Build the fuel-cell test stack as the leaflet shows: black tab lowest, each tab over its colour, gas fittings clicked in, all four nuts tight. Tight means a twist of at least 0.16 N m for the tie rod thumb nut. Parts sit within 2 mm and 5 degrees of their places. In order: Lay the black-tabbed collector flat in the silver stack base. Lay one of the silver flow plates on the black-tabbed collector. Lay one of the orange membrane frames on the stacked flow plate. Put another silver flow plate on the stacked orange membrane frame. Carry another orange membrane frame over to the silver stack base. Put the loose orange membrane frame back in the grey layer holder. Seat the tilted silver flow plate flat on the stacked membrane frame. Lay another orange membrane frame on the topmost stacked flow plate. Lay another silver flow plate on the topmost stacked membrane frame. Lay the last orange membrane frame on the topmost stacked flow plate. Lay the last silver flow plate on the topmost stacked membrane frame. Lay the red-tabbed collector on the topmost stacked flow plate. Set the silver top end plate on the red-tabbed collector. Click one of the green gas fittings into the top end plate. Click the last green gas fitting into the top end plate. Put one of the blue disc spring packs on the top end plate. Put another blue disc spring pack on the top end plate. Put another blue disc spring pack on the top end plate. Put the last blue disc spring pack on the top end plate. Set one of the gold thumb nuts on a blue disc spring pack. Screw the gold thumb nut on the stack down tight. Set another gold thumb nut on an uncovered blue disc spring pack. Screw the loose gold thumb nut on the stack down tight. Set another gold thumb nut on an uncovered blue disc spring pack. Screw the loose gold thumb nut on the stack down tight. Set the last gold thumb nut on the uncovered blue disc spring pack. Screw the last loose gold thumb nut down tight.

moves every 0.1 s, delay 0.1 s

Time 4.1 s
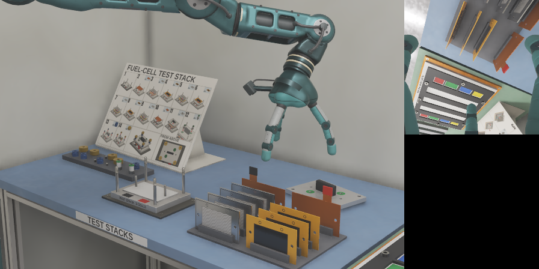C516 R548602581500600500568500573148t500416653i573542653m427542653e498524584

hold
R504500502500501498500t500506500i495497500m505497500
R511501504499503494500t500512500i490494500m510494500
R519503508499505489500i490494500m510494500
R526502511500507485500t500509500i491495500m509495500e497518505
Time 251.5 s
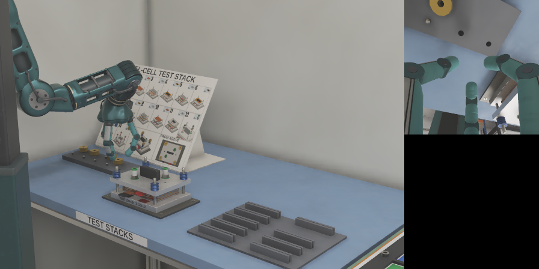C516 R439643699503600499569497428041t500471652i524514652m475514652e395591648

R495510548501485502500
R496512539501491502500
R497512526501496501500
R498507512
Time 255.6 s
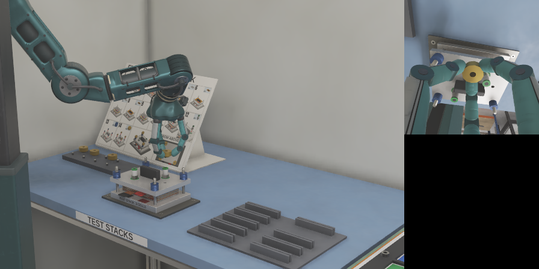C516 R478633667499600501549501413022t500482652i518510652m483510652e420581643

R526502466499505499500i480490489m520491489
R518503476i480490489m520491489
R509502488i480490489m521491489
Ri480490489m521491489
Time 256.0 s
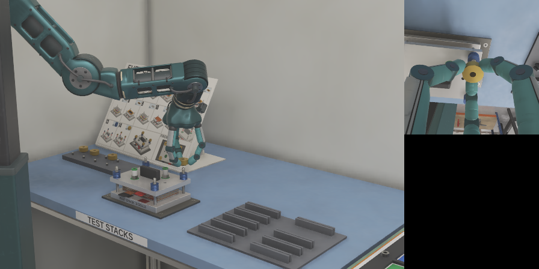C516 R488634654500600500544500410022t500482652i518510652m483510652e429575637

Ri480490489m521491489
Ri480490489m521491489
R499500500i480490489m521492489
Ri480490489m521492489
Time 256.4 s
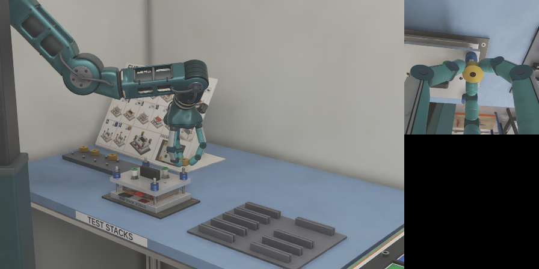C516 R488634654500600500544500410022t500482652i518510652m483510652e430574636

R500501500501500500500i480490489m521492489
R499502501503500500500i480490489m521492489
R499502501503500499500i480490489m521492489
R499502501i480490489m521492489
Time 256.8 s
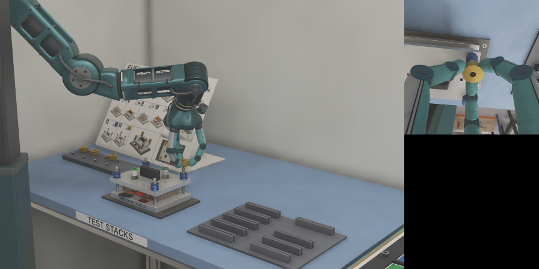C516 R488634654500600502544502410022t500482652i518510652m483510652e430574636

R499503501i480490489m521492489
R499505500i480490489m521492489
R500506500i480490489m521493489
R501506500i480490489m521493489
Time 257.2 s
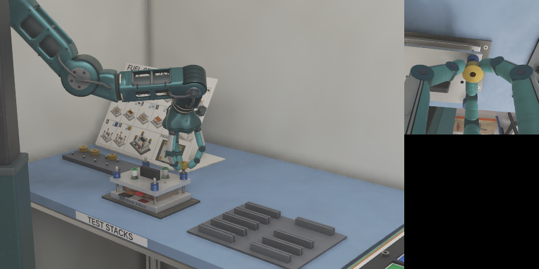C516 R488636654501600503544502410022t500482652i518510652m483510652e429575636

R500505500i480491489m521493489
Ri480491489m522493489
R500501500i480491489m522493489
Ri480491489m521493489
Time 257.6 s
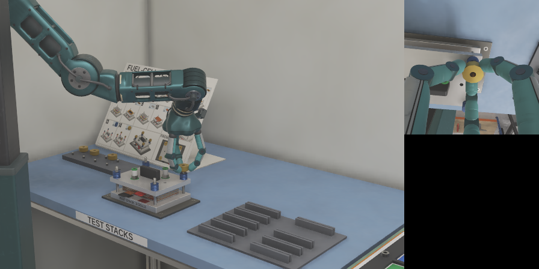C516 R488638655501600503544502410022t500482652i518510652m483510652e429575636

Ri480491489m522494489
R500501500500513501500t501524486i471485481m530488481
R500501500500534501500t501530481i464481473m537484473
R500501500500549501500t501530480i464481472m537484472
R500501499501554501500i464481472m537484473
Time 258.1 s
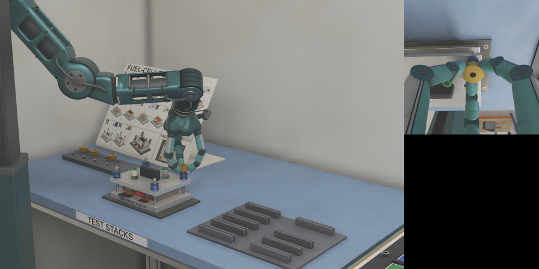C516 R488638655501600503522502402022t500483652i518510652m483510651e425578635

R500501499501542501500t500516492i479489489m521491489
R499501499501520500500t500500501i499500500m500500501
R499501499501506500500t500499500i501500500m499501500
Rt500499500i501501500m499501500
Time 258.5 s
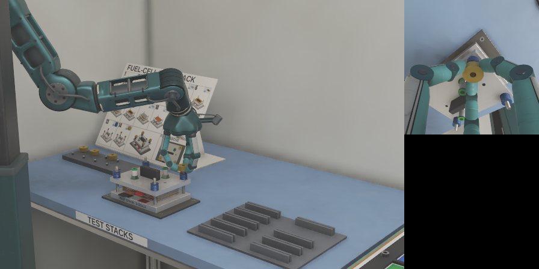C516 R488638655501600503465504406024t500481653i519511652m483510652e415584635

Rt500499499i501501500m499501499
Rt500498499i502501499m498501499
Rt500492500i506504500m493504500
Rt500490500
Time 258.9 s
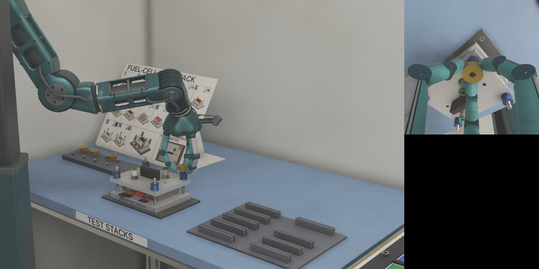C516 R488638655501600504464504407028t500479652i520512652m481511651e415584635

R500499501t500493500i504502500m495503501
R500499501t500498500
R505499504499500500500
R514498511497500501500
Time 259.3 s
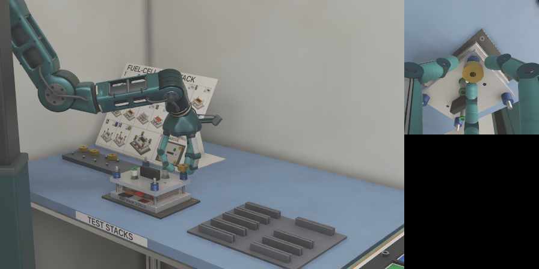C516 R488638655501600504464504407042t500470652i525515652m475514652e415584635

R521497516497500501500
R523498515
R522499507m505497499
R519500494i500500501m507496499
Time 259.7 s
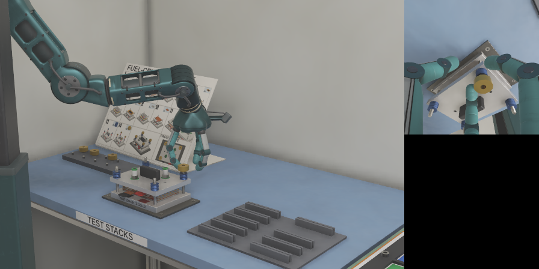C516 R495637660499600500464500407045t500471652i525515652m470517654e423579638

R511500481m506497499
R501500470m504498499
R489502470
R478502478m496503502
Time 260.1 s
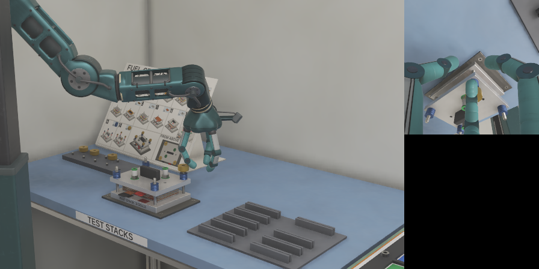C516 R501637655500600500464500407037t500471652i525515653m481511651e428576636

R476502493m494504502
R482501509m495503502
R492500520
R501500524m499501500
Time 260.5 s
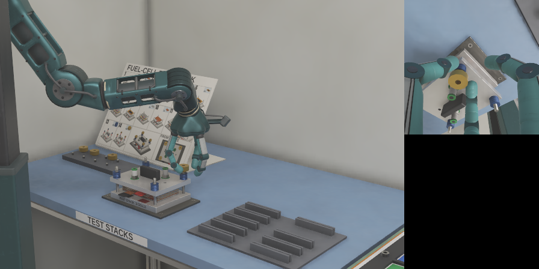C516 R492637651500600500464501407041t500471652i525515653m476514652e420581634

R511500522
R519500518m505497498
R522500509m507496498
R520500494m508495498
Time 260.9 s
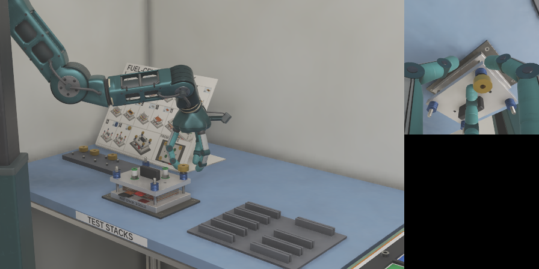C516 R496638661499600500464500407045t500471652i525515653m471517653e425578639

R512499481m506497498
R502500471m503498499
R489501470
R478502478m495503502
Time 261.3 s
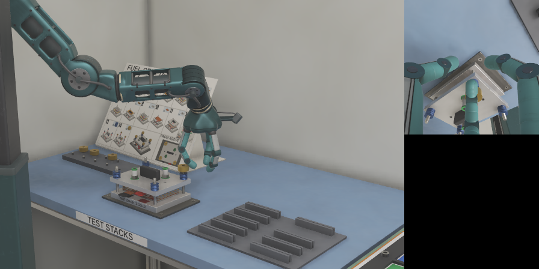C516 R501637655500600500464500407037t500471652i525515653m481511650e428576636

R476502493m493504503
R482501509m495503502
R492500519
R502500524
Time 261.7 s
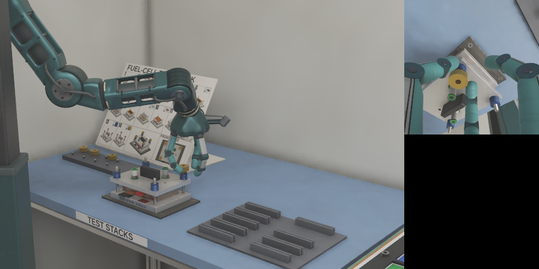C516 R492638651500600501464501407041t500471652i525515653m476514652e420582634

R511500522
R519500518m505497499
R522500509m507496498
R520499494m508495498
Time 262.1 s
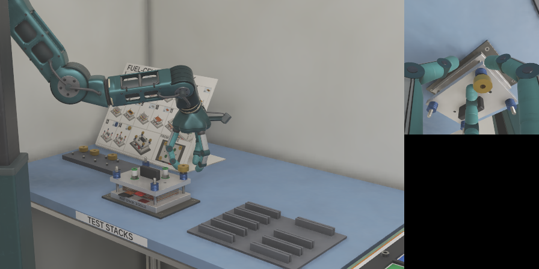C516 R495638660499600500464500407046t500471652i525515653m469518654e423579638

R512499481m506497498
R502500470
R489502470
R478502478m495503502
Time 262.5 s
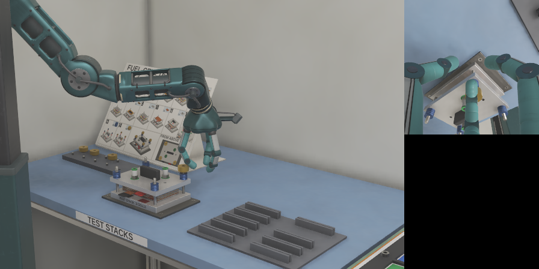C516 R500637653500600500464500407036t500471652i525515653m482510650e426577635

R476502493m493504503
R483500509m495503502
R492500520
R502501524
